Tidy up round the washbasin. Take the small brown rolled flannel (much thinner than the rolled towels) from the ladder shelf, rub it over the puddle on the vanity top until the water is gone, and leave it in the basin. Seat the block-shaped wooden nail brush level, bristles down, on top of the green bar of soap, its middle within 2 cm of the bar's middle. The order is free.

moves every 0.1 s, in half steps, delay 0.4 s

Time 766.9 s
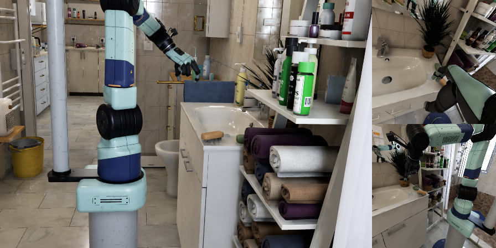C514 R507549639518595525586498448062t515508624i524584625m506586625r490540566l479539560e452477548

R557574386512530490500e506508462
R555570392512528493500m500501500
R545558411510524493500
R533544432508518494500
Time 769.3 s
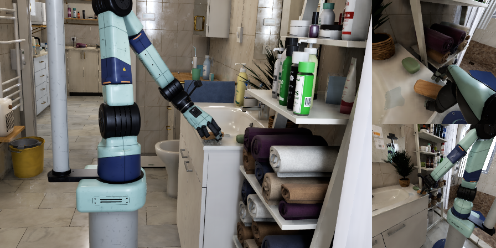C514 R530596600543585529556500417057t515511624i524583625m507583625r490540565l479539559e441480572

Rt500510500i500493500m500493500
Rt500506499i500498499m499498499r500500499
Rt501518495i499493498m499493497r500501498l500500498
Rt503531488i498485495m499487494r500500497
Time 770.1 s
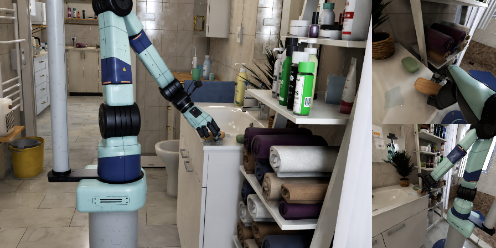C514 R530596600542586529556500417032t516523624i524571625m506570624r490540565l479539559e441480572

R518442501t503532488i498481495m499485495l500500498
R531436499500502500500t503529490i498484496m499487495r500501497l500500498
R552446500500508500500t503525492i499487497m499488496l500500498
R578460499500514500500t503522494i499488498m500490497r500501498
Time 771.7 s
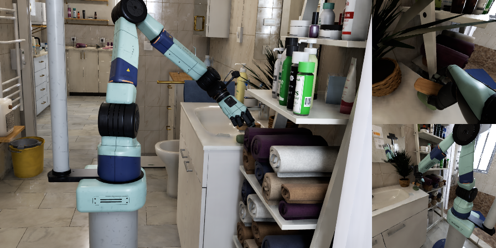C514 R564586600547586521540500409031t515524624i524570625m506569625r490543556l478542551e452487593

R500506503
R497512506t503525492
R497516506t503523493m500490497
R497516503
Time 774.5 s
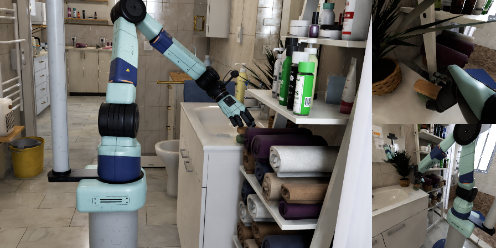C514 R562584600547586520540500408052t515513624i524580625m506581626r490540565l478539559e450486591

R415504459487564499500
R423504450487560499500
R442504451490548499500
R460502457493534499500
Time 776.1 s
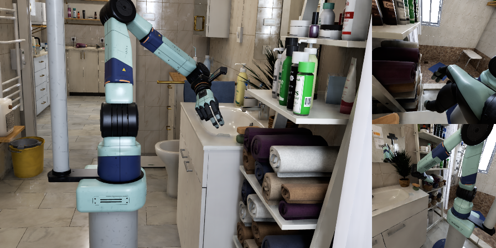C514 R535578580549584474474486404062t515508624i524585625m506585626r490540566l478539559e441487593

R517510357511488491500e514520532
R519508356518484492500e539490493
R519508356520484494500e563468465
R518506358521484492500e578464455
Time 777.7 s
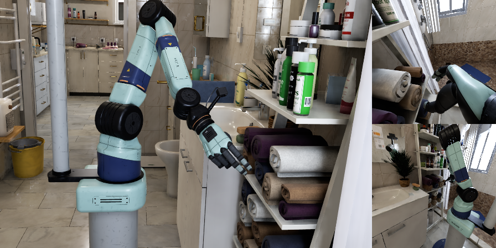C514 R544585494572570504504502400066t515506624i524587625m506587626r490540566l478539559e479490588

R528520458
R518512478500498497500
hold
R503502497499500499500
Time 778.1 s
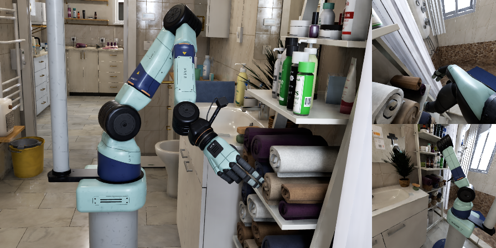C514 R549588478577563509511501401066t515506624i524587625m506587626r490540566l478539559e501495572

R500500500
hold
hold
R520508502
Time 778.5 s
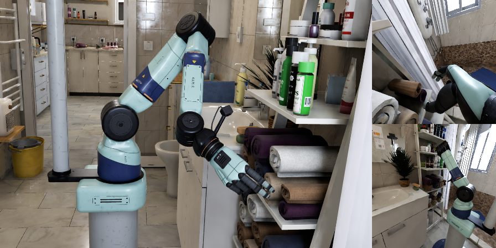C514 R553591473579561511514500401066t515506624i524587625m506587626r490540566l478539559e509500566

R538518503
R558526505e533532512
R561526505e536536514
R562524506e532534516
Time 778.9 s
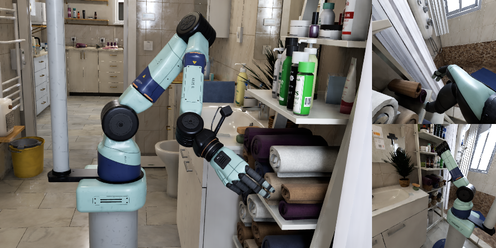C514 R553591473579560511514500401066t515506624i524587625m506587626r490540566l478539559e510500566

R557518507e523526513
R553512505e517520511
R548508504e512516511
R545504504e510514510
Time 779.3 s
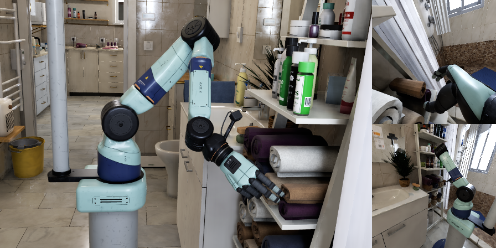C514 R561594473579560511514500401066t515506624i524587625m506587626r490540566l478539559e514504567

R538504503e507510507
R524502503e504506504
Re503504503
R504500501
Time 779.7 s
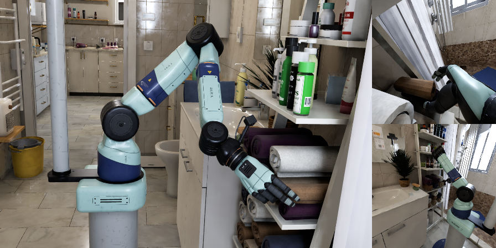C514 R571597474579560511514500401066t515506624i524587625m506587626r490540566l478539559e518508569

hold
hold
Rt500507500i500494500m500494500
Rt500513500i500488500m500488500
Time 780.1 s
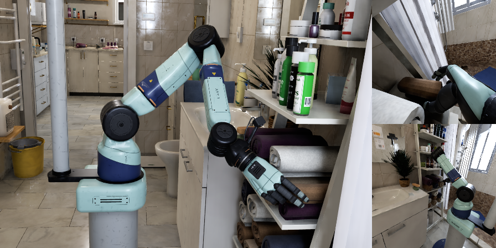C514 R576598475579560511514500401066t515506624i524587625m506587626r490540566l478539559e519510570

Rt500513500i500488500m500488500
Rt500511500i500488500m500487500
Rt500510500i500488500m500487500
Rt500509500i500488500m500487500
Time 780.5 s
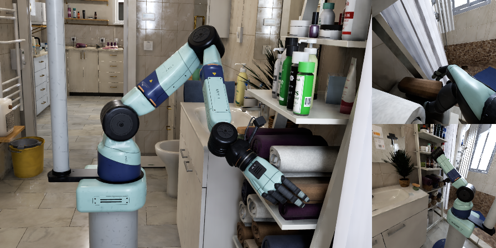C514 R576598475579560511514500401064t515507624i524586625m506587626r490540566l478539559e519510571

Rt500511500i500491500m500494500
Rt501500499i499492499m500494499
Rt501510497i499493498m500493497
Rt503526492i498485495m500485494r500500497l501500498
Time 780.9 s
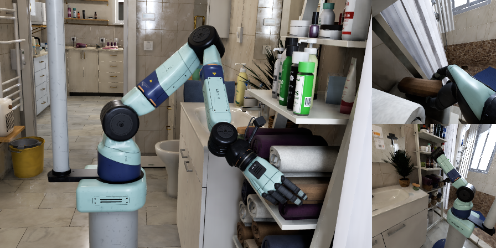C514 R576598475579560511514500401037t515520625i524573626m506571626r490540566l478539559e519510571

Rt504542485i497479493m499480491
Rt504541484i497479493m499481491r500500497l501500497
R496498499t504534485r500500497
R483488495m499484492r500500497l500500498
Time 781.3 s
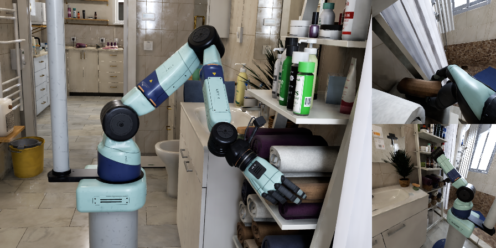C514 R576597475579560511514500401031t515519625i524567626m506564626r490540566l478539559e519510571

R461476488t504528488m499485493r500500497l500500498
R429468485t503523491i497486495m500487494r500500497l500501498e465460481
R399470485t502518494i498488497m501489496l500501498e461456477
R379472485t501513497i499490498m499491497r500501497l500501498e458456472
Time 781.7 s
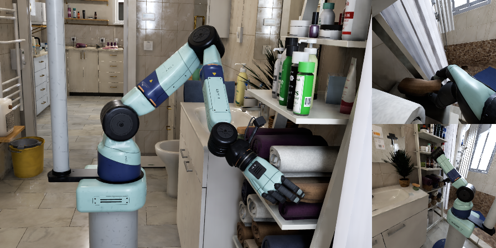C514 R576598475579560511514500401011t515534622i524561625m506558624r490540563l479539556e519510570

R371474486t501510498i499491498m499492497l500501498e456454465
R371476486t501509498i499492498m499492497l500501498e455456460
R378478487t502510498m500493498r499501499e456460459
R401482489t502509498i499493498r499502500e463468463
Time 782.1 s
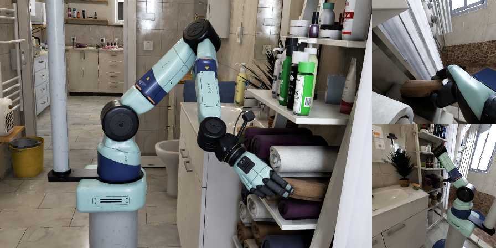C514 R565593473579560511514500401013t515533623i523562625m507559625r490540559l479540554e514504568

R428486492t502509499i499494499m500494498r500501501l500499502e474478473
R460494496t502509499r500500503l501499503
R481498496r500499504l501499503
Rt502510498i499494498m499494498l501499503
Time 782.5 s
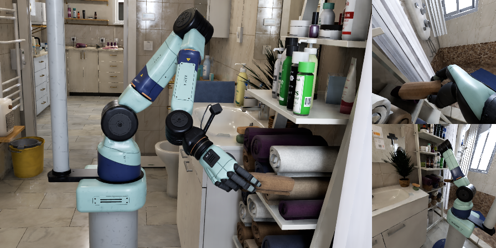C514 R543589470579560511514500401021t513526625i524563626m506560627r490541557l478541551e506497562

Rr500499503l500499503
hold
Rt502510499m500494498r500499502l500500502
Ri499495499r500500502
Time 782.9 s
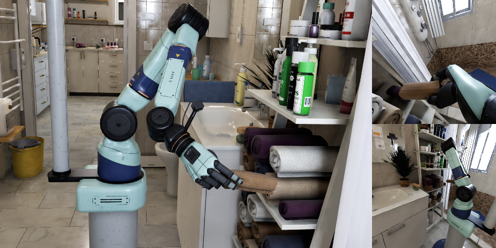C514 R534587469579560511514500401025t513522626i524563627m507561627r490542560l479540554e503494558

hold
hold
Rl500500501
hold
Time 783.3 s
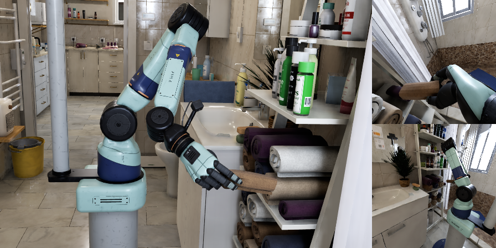C514 R534587469579560511514500401025t513522625i524563626m506561627r490541563l478539557e503494558

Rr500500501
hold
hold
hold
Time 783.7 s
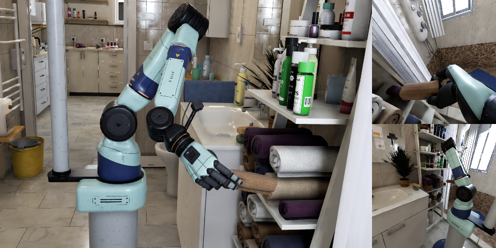C514 R534587469579560511514500401026t513521626i524564627m507561628r490541564l478540558e503494558

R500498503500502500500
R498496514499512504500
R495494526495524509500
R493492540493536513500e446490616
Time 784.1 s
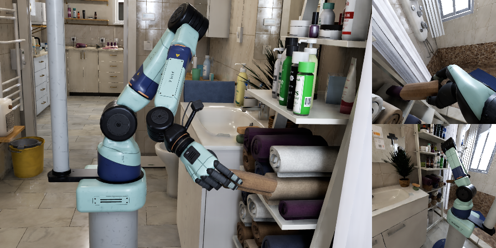C514 R534587469579560511514500401026t513521626i524564627m507561628r490541565l478539558e503494558

R492494547493542516500e438498634
R490494554493544516500e441518650
R489494564493544516500e444542664
R488492574492542517500m499495497e440558672
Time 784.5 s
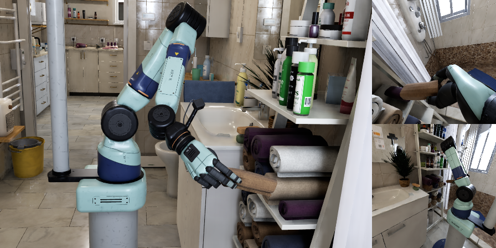C514 R533587471578562506508499400026t513521626i524564627m507561628r490541565l478539559e500493564

R489488585492540517500
R486488602493532516500
R485488618493522513500
R483488632496504510500
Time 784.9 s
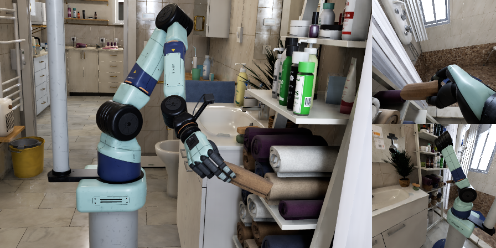C514 R531586478571569484484495402026t513521626i524564627m507561628r490541565l478539559e490494588

R485490639500490506500
R485490642504478504500
R486492643504472504500
R486492646504470504500
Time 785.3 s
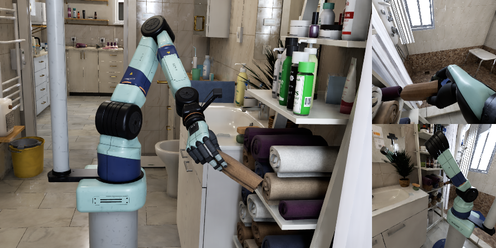C514 R528584494560574468465488407026t513521626i524564627m506561627r490541565l478539559e472504613

R485492648506470503500
R485492650506468503500
R485490650506468503500
R486490652504468501500e369522426
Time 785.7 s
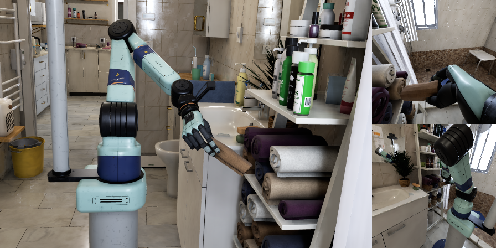C514 R525582519560576474474488404026t513521626i524564627m506561627r490541565l478539559e438508620

R486490652504468501500
R486492652506468503500
R486492652504468504500e437506438
R491494650506466503500e459498448
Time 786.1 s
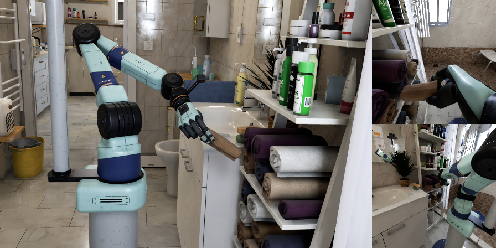C514 R523581545562577487492490401026t513521626i524564627m506561627r490541565l478539559e407513612

R498496646506464500500e476490458
R507502638507462498500
R517508631508458497500
R525512622508456497500
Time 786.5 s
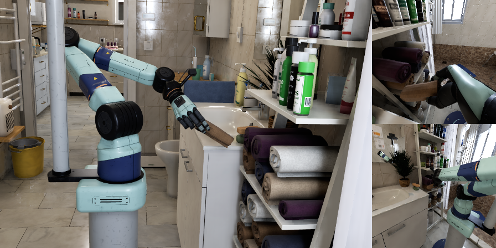C514 R520580571562578501510493401026t513522626i524564627m506561627r490541565l478539559e391516601

R531516616510456495500
R530526599508462497500
R525540581507468496500
R517554552506478497500
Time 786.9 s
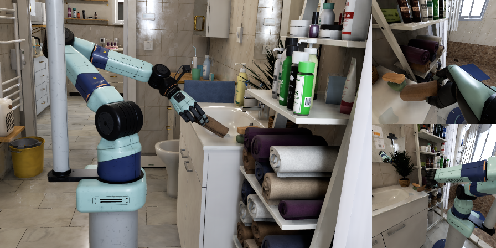C514 R520580596561578517531496405026t513522626i524564627m506561627r490541565l478539559e388515595

R509560528
R505558510
R501554501500498500500
R500540497
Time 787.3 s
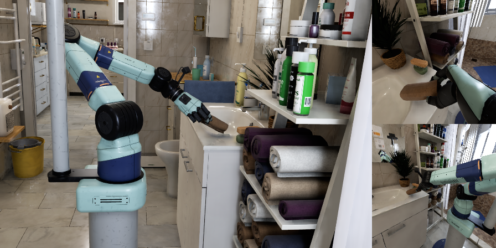C514 R525584615556575534552499415026t513522626i524564627m506561627r490541565l478539559e393513598

hold
hold
hold
hold
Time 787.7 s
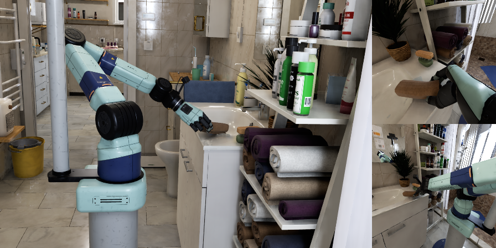C514 R526594619556574538556500417026t514522626i524564627m506561627r490541565l478539559e395516605

R518500484
R537502466
R553502443
R556502432
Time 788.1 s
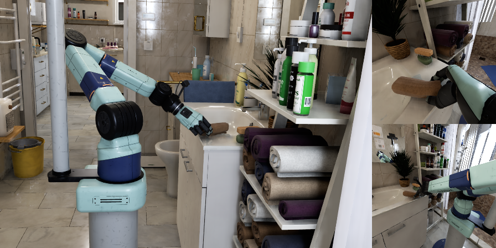C514 R526597618555574538557500418026t514521626i524564627m506561627r490541565l478539559e395518607

R550500426
R537500431
R507500440
R474500454
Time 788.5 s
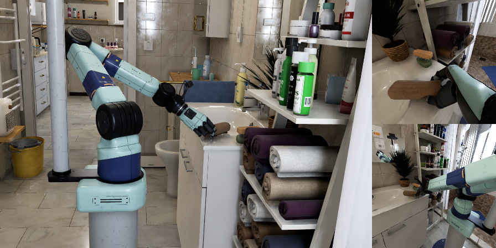C514 R531597614555574538557500418026t514522626i524564627m506561627r490541565l478539559e401515609

R451500487
R445500520e432516467
R445500553e427526467
R444500568m500494498e428530468
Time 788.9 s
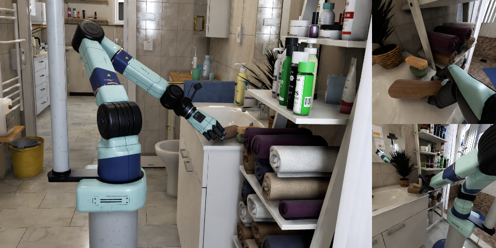C514 R537597602555574538557500418026t514522626i524564627m506561627r490541565l478539559e411510611

R450500574e437532474
R457500569
R460494566
R457486564
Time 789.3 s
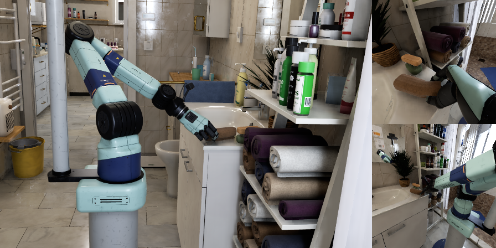C514 R529597603555574538557500418026t514522626i524564627m506561627r490541565l478539559e401512606

R453474565
R452470562
R459472555
R469478542
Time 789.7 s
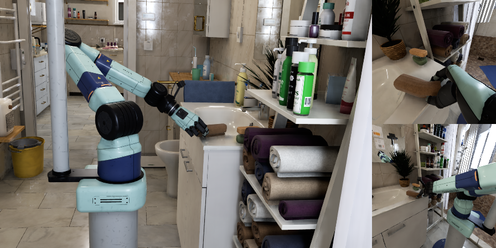C514 R521597613556574538556500417026t514522626i524564627m507561627r490541565l478539559e390517601

R482488525
R492494512
hold
hold
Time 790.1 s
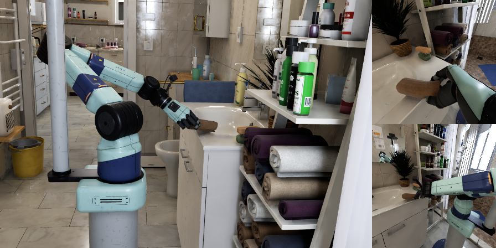C514 R512592625555574538557500417026t514522626i524564627m507561627r490541565l478539559e384520595

hold
hold
hold
hold
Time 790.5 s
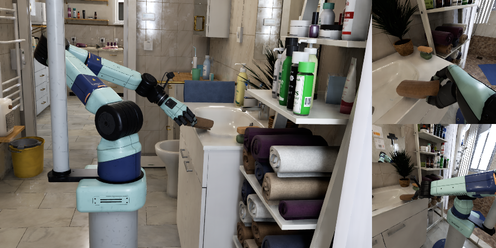C514 R510590629555574538557500418025t514522626i524564627m507561627r490541565l478539559e383520594

hold
hold
hold
hold
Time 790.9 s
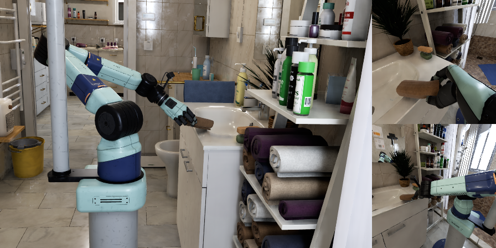C514 R510590629555574538557500418025t514522626i524564627m507561627r490541565l478539559e383520594

hold
hold
hold
hold
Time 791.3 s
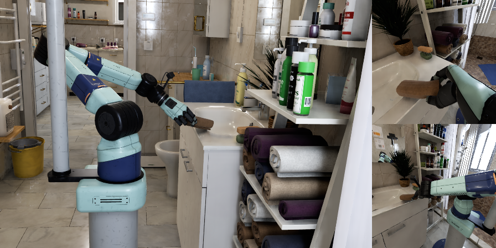C514 R510590629555574538557500418025t514522626i524564627m507561627r490541565l478539559e383520594

hold
hold
hold
hold
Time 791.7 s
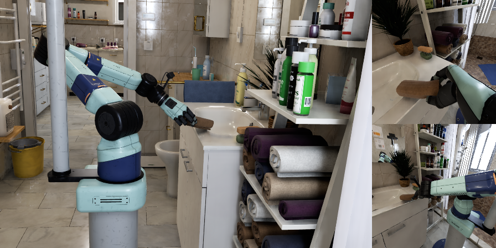C514 R510590629555574538557500418025t514522626i524564627m507561627r490541565l478539559e383520594

R516500515499494501500
R535498533497486503500
R564498557496478504500
R582496574496470504500
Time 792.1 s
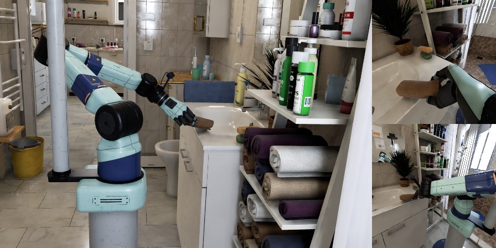C514 R510590629555574538557500418025t514522626i524564627m507561627r490541565l478539559e383520594

R598496589495466506500
R603494594495462506500
R608494598493460504500
R605496599495460506500
